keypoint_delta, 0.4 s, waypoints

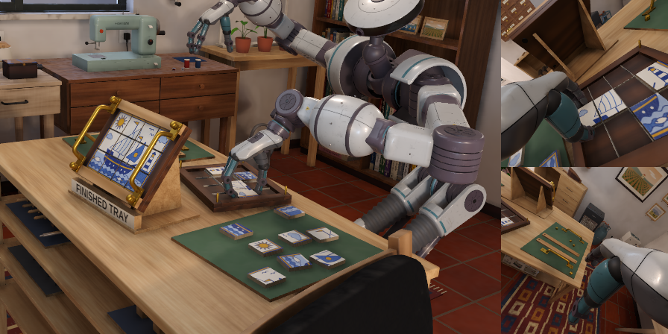R -103 399 2404, 0 100 0, -84 0 -55, 119, tips 21 -14 152, 30 130 154, 6 130 155. L 34 655 1730, 0 100 -2, 90 1 43, 57, tips 21 -18 153, 30 -96 155, 5 -96 155. Base. Camera 693, 2 32 95, 100 -8 0

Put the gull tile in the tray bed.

R498500499503499500502501502t500500500i500500500 L500500500510500505489500495t500505500i500493500m500493500 B500500500
